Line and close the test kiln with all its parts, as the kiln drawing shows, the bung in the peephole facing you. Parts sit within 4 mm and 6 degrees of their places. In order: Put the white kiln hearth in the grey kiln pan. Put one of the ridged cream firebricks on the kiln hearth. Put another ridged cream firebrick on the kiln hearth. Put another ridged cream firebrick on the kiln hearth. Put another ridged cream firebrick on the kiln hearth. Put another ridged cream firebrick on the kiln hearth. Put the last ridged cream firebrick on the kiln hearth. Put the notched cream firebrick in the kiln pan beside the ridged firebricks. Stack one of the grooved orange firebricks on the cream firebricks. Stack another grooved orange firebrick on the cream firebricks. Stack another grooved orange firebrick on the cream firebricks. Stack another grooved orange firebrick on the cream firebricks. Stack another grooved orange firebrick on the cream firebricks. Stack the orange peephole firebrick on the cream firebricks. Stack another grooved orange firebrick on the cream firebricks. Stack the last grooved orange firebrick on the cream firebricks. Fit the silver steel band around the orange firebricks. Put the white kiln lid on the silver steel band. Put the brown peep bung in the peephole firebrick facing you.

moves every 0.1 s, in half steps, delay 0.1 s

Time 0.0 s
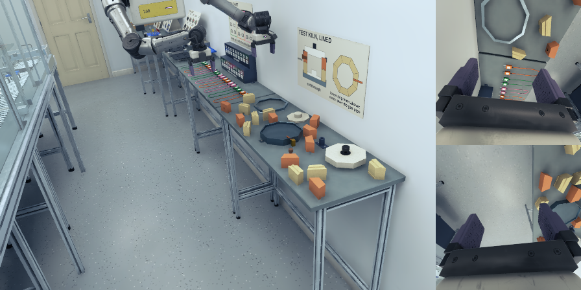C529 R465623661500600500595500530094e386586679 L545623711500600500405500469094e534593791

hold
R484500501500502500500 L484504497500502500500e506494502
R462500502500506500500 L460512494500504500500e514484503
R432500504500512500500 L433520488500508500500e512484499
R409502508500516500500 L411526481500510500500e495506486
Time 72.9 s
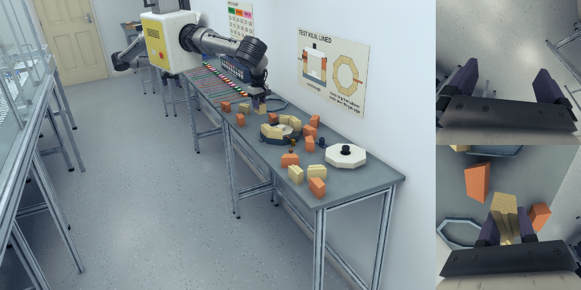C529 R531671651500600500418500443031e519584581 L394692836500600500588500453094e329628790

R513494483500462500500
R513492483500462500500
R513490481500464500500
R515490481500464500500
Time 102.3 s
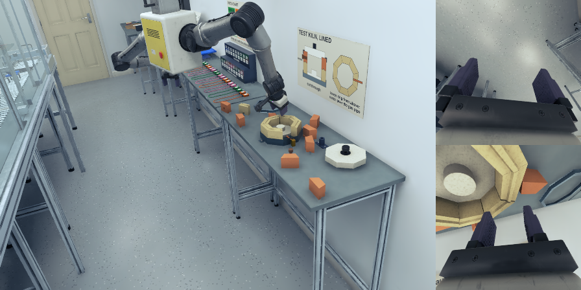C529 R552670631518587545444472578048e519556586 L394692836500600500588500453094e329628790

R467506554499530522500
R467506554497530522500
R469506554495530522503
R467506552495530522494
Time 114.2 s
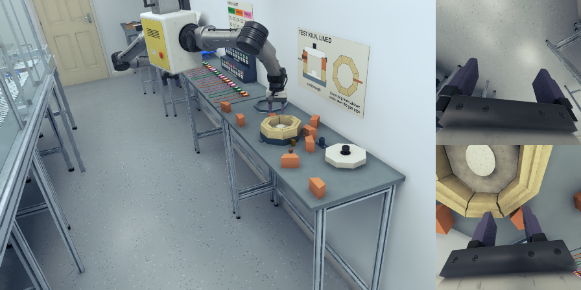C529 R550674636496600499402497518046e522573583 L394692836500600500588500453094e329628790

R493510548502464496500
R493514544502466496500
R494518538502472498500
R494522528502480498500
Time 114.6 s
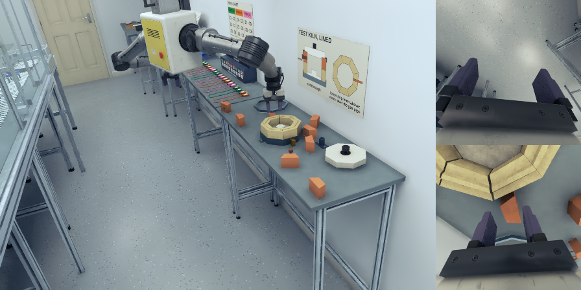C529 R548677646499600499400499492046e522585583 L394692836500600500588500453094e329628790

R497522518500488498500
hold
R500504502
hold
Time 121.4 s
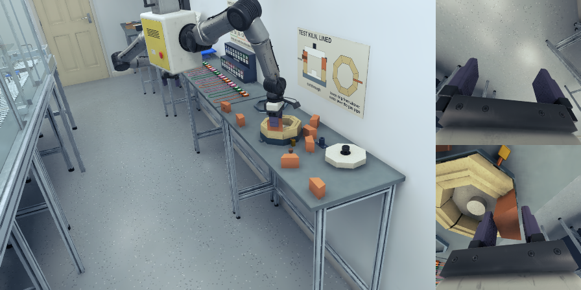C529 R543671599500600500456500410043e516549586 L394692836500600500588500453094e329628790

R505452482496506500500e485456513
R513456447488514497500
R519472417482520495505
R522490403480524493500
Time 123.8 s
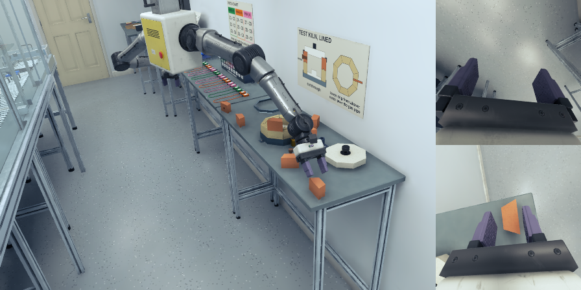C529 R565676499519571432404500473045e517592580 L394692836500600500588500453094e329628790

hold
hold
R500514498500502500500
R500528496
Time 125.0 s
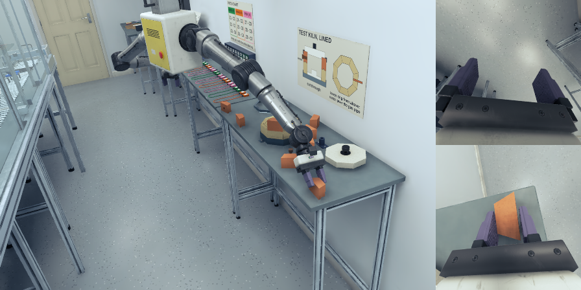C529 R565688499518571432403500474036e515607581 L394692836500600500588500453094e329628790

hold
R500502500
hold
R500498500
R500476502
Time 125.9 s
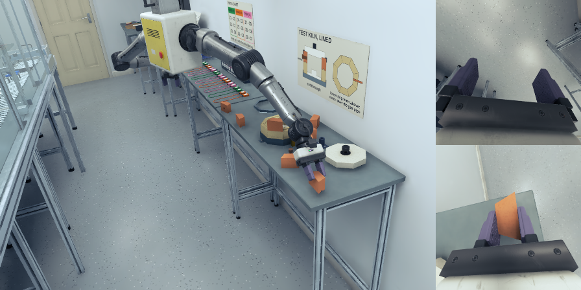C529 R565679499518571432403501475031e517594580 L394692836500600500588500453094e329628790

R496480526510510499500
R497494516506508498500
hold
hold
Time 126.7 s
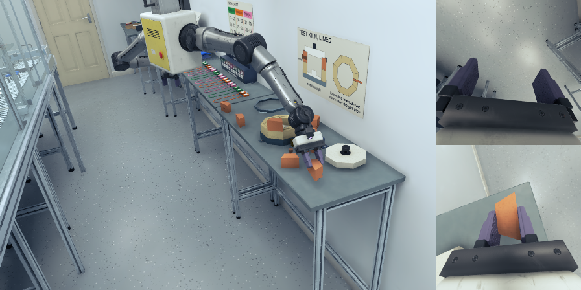C529 R564670506514575436401506485031e519581581 L394692836500600500588500453094e329628790

R496468564520528493500
R495476574520532493500
R495484574520534493500
R497490574520534495500
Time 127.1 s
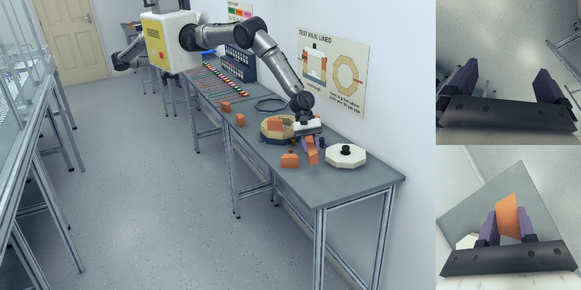C529 R564664519506583444401511506031e521567583 L394692836500600500588500453094e329628790

R498492572520536495500
R497494574518536497500
R495494574516536497500
R495494574516536499500
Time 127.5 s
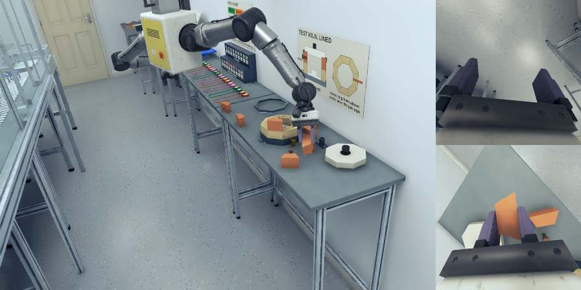C529 R563662534496589455406512533031e520560585 L394692836500600500588500453094e329628790

R495494574516538501500
R497496574514538501500
R497496574512538501500e509488511
R498496572512538503500
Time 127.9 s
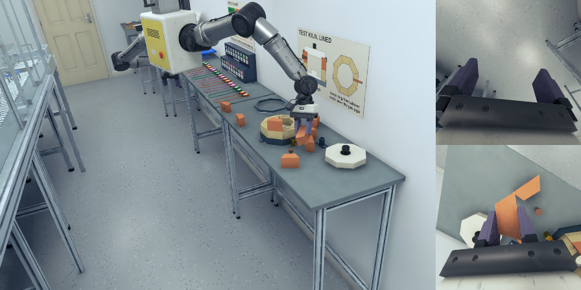C529 R562661550486593467419508558031e520556586 L394692836500600500588500453094e329628790

R498494572512538505500
R497492574512538507500
R497492574510538507500
R498494572507538508500
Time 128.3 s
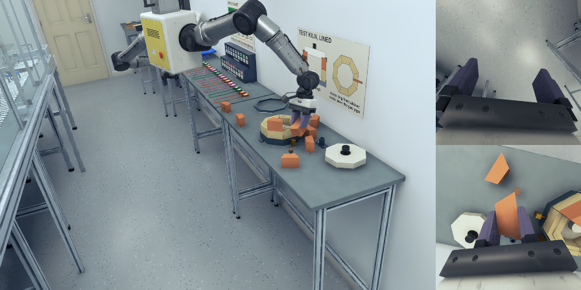C529 R562659565475595480438500579031e521554588 L394692836500600500588500453094e329628790

R498494572507538510500
R498494572505536510500e511500509
R498492572505536510500e513498511
R498492570505538512500
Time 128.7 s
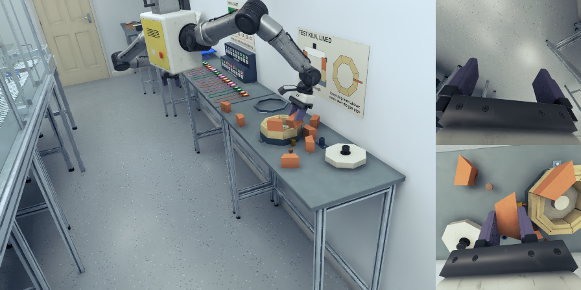C529 R561658581465593493462493592031e523554589 L394692836500600500588500453094e329628790

R496494570503538514500
R498492570501536516500
R500492570501534516500
R500492572501534516500e513510509
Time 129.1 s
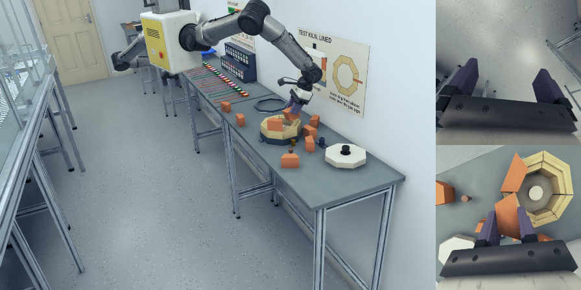C529 R560656596455589505490489599031e525555591 L394692836500600500588500453094e329628790

R498494572501534518500e513512509
R498496572499534520500e516520507
R498500572499534520500e516522507
R496502572499534522500e514530503
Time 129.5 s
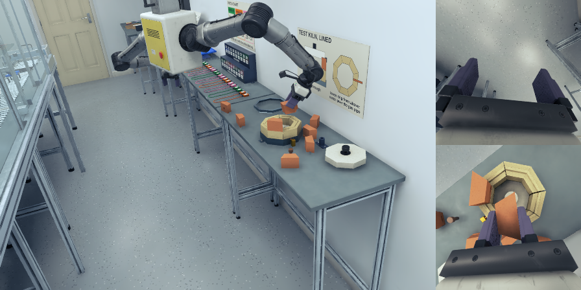C529 R560656611446582517516490598031e529558592 L394692836500600500588500453094e329628790

R496506570497532522500e507548490
R498514566497528522500
R499522556497524518500
R500532540497518512500
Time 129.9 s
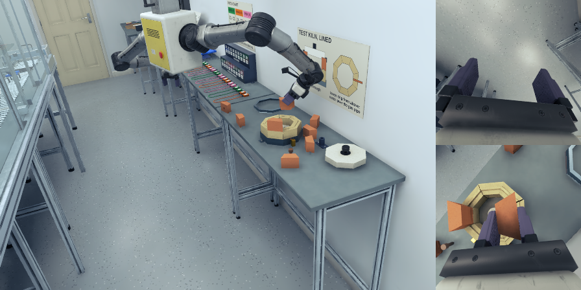C529 R559658626438573528539497592031e531567592 L394692836500600500588500453094e329628790

R501534522500510506500
R500524508500504504500
hold
R502500500
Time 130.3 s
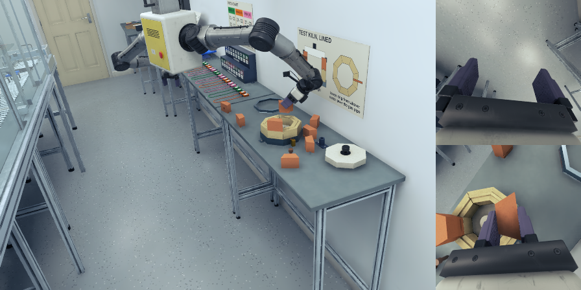C529 R559663630437571532545500589031e535573595 L394692836500600500588500453094e329628790

hold
R500502500
R502514500
R502528498
R500528500
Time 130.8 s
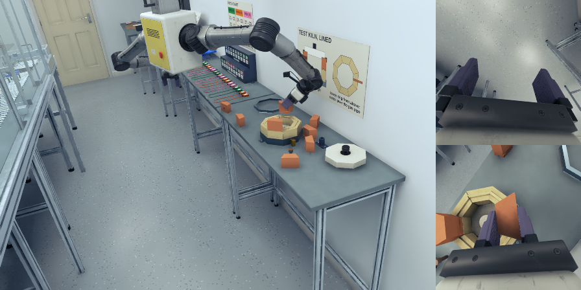C529 R559664630437571532545500589031e535573595 L394692836500600500588500453094e329628790

R500520500
R502514500
R500512500
R500508502
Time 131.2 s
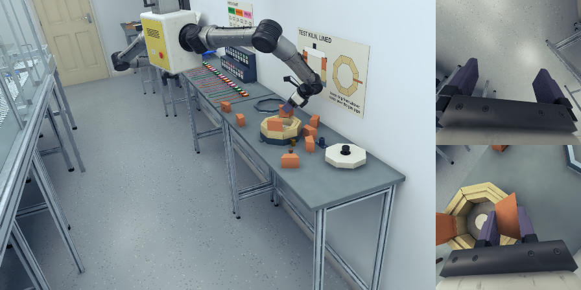C529 R559669630437571532545500589031e538575598 L394692836500600500588500453094e329628790

hold
hold
hold
R498504500500500498514
R498504500500500498513
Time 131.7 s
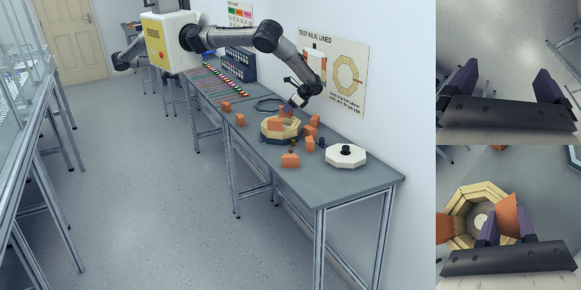C529 R559670630437571531545500589031e538576598 L394692836500600500588500453094e329628790

hold
R500504502500500500500
R500500502
hold
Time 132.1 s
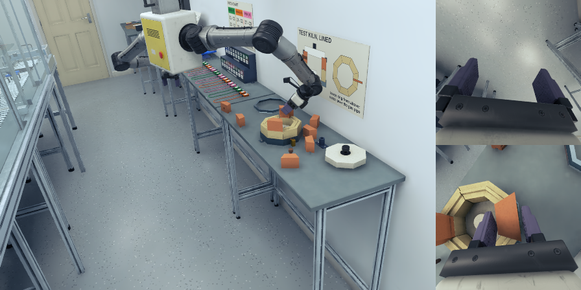C529 R559671630437571532545500589044e538576598 L394692836500600500588500453094e329628790

R500486498
R500464498
R499454488500500498500
R496460470498498492504e464478466
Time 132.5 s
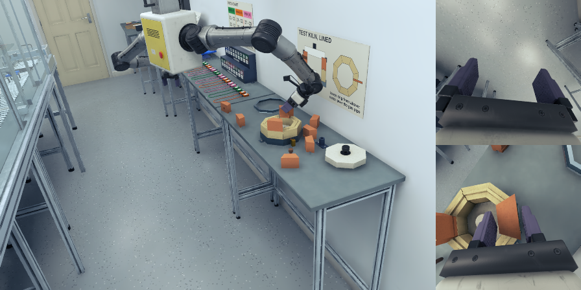C529 R559666630437571532545500589044e534574594 L394692836500600500588500453094e329628790

R492468459497496490500e469466476
R493474449497496486500e475456484
R491486425495494480500e477446491
R488500403493492476500e476438497
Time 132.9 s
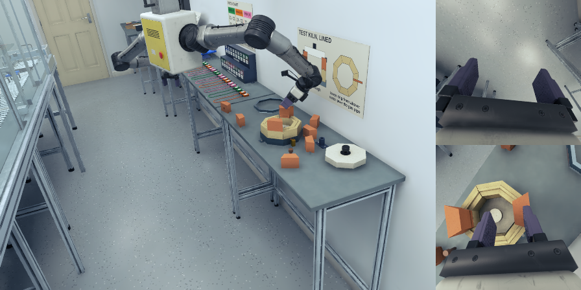C529 R558659620443577529542497590048e528565590 L394692836500600500588500453094e329628790

R487510393492490473500
R489514393492490471500
R488514395492490471500
R488516395490490473503
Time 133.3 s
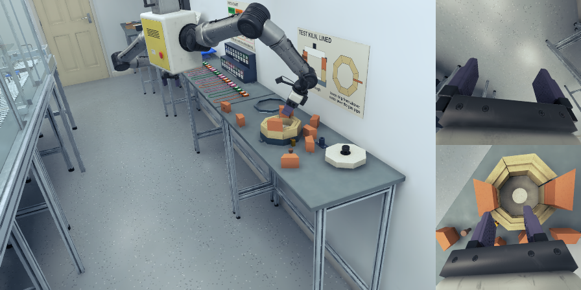C529 R555661598459589521535494593048e523556588 L394692836500600500588500453094e329628790

R490518395490490473500
R488518395490490473500
R484518395490490473500
R482520397490490473494e466508474
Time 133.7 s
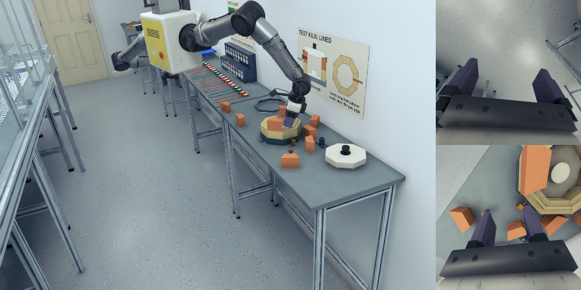C529 R553665578474596513528494596051e519555586 L394692836500600500588500453094e329628790

R486524399487490475500e464520470
R490532405487490475500e466530470
R493542417489492479504e478542475
R494548436491494483500e481548477
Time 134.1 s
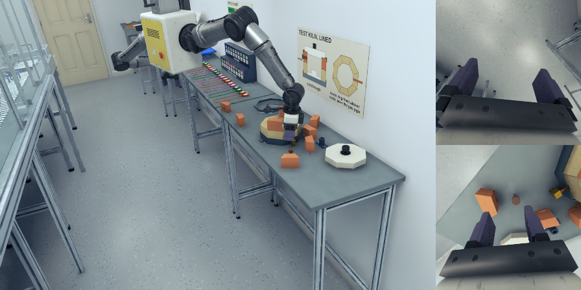C529 R550670557492600504520498598051e512559580 L394692836500600500588500453094e329628790

R496546464495496490500e487544483
R497538486e500532494
R500522496e504520498
R500506498e504506500
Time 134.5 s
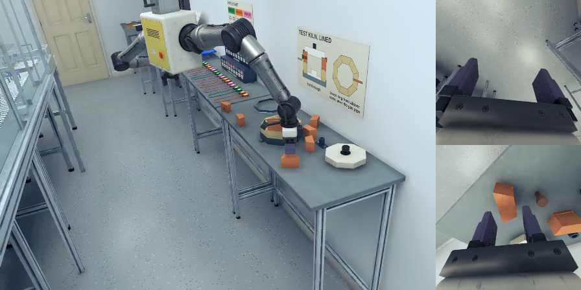C529 R549679547500600500517500599045e509568576 L394692836500600500588500453094e329628790

hold
hold
R502512500
R500524500
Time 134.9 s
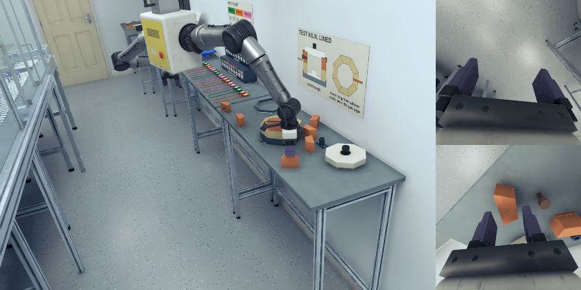C529 R549680547500600500517500599045e510568576 L394692836500600500588500453094e329628790

R500534500
R500538500500500500492
R500532500
R500520500
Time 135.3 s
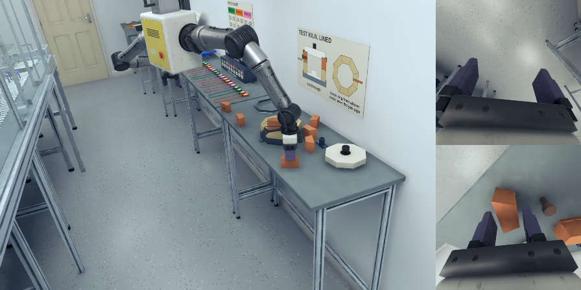C529 R549687547500600500517500599045e512575577 L394692836500600500588500453094e329628790

R502510500
hold
R500500500
R498498500500500500485
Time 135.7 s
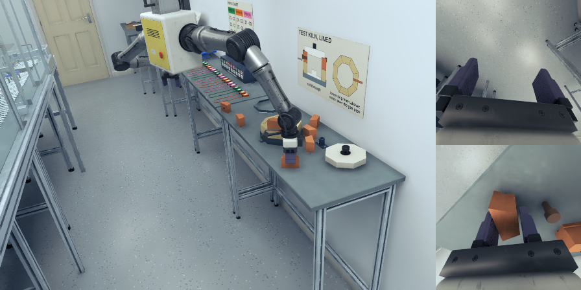C529 R549689547500600500517500599037e513577577 L394692836500600500588500453094e329628790

hold
R500500500
hold
R500496500
R500474498
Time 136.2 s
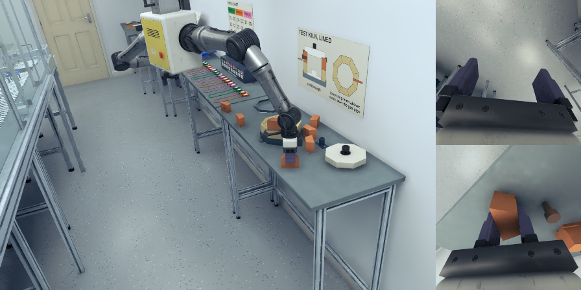C529 R549689547500600500517500599031e512576577 L394692836500600500588500453094e329628790

R500446498
R500424500
R502416504500498500500
R502428508500496500500
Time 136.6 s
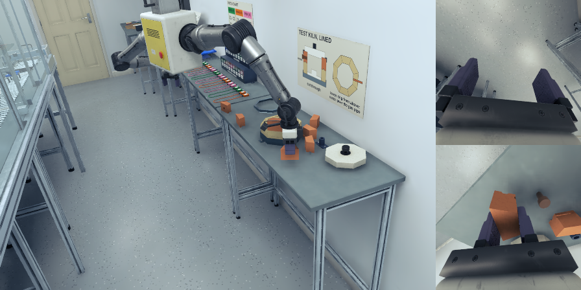C529 R549677547500600500517500599031e509568576 L394692836500600500588500453094e329628790

R501450512
R501474510
R502492504500498500500
R500500500
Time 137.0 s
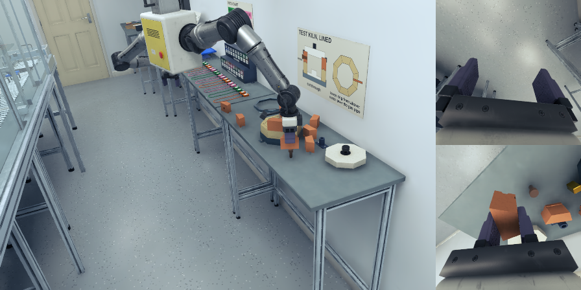C529 R550668549500600500515500599031e506558577 L394692836500600500588500453094e329628790

hold
R500496502
R501480510500498500500
R505462524500494500500
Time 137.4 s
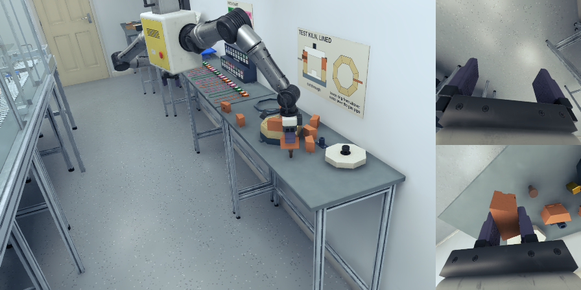C529 R550667549500600499514501599031e506558577 L394692836500600500588500453094e329628790

R509454553500486500500
R515458581502478502500
R516468597502472502500e512452527
R516476601500472500500
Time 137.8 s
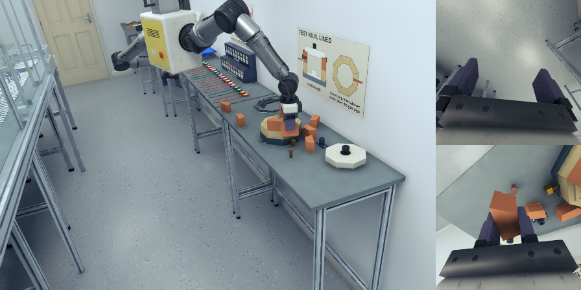C529 R552658562500600500502500600031e505549580 L394692836500600500588500453094e329628790

R518482603500472500500
R520486603502472502500
R518488595502472502500
R515490583500476500500
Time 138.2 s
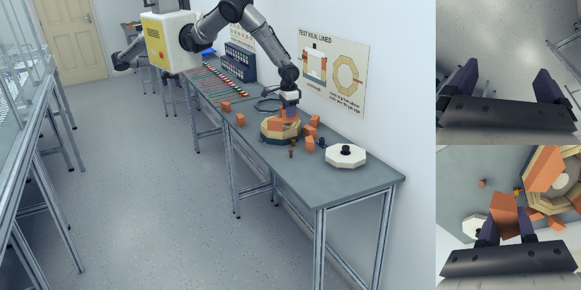C529 R556654587499600499478500598031e511541587 L394692836500600500588500453094e329628790

R510498563500482500500
R507504543502488500500
R503506522502494500500e511502509
hold
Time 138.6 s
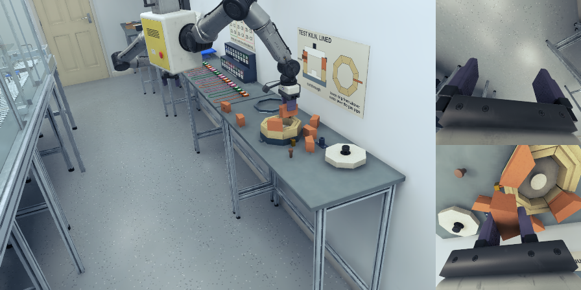C529 R558654596499600500469500595031e514540589 L394692836500600500588500453094e329628790

hold
hold
R500520498
R498540498
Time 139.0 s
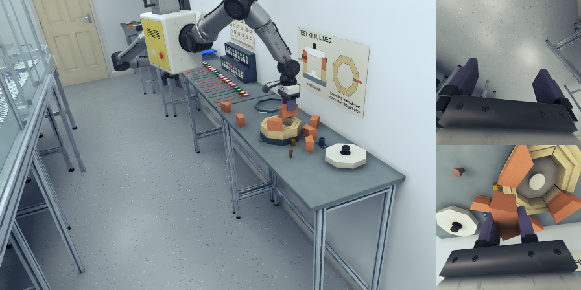C529 R558655597499600500469500595031e514540590 L394692836500600500588500453094e329628790

R496546502
R496542504
R498538504
R500532504
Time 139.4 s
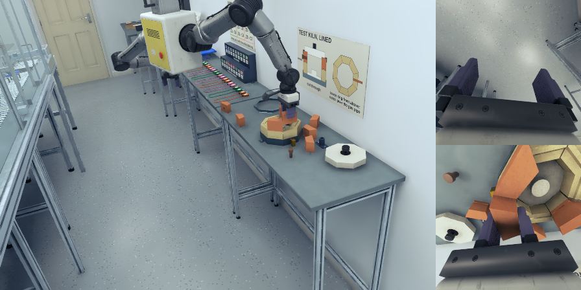C529 R557665597499600500469500595031e518546589 L394692836500600500588500453094e329628790

R500526502
R500520500
R498514498
R500510498
